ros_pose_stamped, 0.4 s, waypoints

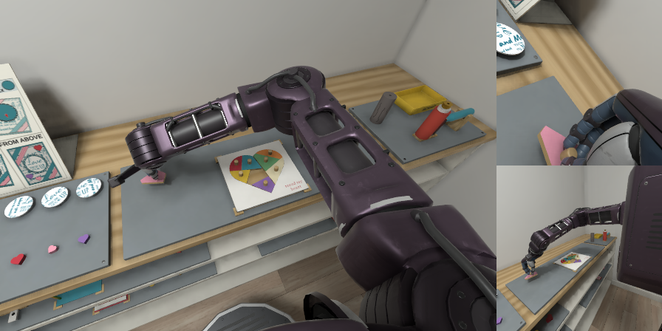R 527 69 61, 0 0 -100, 96 27 0, 4, tips 13 31 104, 20 49 105, 5 46 105, -8 35 49, -18 34 44. Base. Head -22 52. Camera 121 -29 532, 57 -23 -79, -37 -93 0
pose: {position: {x: 0.5273, y: 0.0687, z: 0.0608}, orientation: {x: 0.605, y: 0.796, z: 0.001, w: 0.000}}
gripper: {position: 0.0043}
thumb: {thumb_x: 0.0130, thumb_y: 0.0307, thumb_z: 0.1042}
index: {index_x: 0.0201, index_y: 0.0490, index_z: 0.1052}
middle: {middle_x: 0.0054, middle_y: 0.0463, middle_z: 0.1055}
ring: {ring_x: -0.0081, ring_y: 0.0352, ring_z: 0.0487}
little: {little_x: -0.0181, little_y: 0.0344, little_z: 0.0441}
base: {forward: 0.0000, left: 0.0000, turn_left: 0.000}
head: {pan: -0.383, tilt: 0.908}

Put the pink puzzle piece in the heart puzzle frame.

pose: {position: {x: 0.5052, y: -0.0009, z: 0.0711}, orientation: {x: 0.551, y: 0.834, z: 0.004, w: 0.004}}
gripper: {position: 0.0000}
thumb: {thumb_x: 0.0130, thumb_y: 0.0402, thumb_z: 0.1011}
index: {index_x: 0.0191, index_y: 0.0443, index_z: 0.1035}
middle: {middle_x: 0.0050, middle_y: 0.0423, middle_z: 0.1034}
ring: {ring_x: -0.0090, ring_y: 0.0356, ring_z: 0.0474}
little: {little_x: -0.0181, little_y: 0.0354, little_z: 0.0430}
